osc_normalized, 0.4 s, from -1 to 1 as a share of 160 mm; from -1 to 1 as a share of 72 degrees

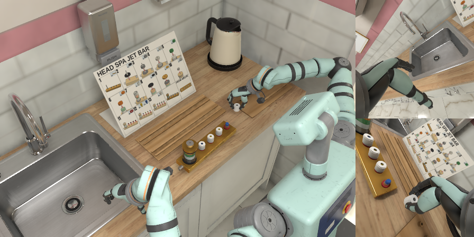R 501 -181 89, -1 0 -100, 91 43 -1, 19, tips 13 23 104, 20 53 106, 5 56 105. L 356 478 272, 0 1 -100, -91 -42 -1, 81, tips 13 10 103, 18 -89 104, 3 -90 105. Base. Camera -89 690 1118, 50 -46 -73, -68 -73 -1

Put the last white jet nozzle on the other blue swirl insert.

[-0.075, 0.361, 0.022, 0.004, -0.003, 0.144, 0.91, 0.000, 0.000, 0.000, 0.000, 0.000, 0.000, 0.000, 0.000, 0.000, 0.001, 0.005, -0.002, 0.000, 0.000, 0.000, -1.00, 0.000, 0.000, 0.000, 0.000, 0.000, 0.000, 0.000, 0.000, 0.000, 0.000, 0.000, 0.000]
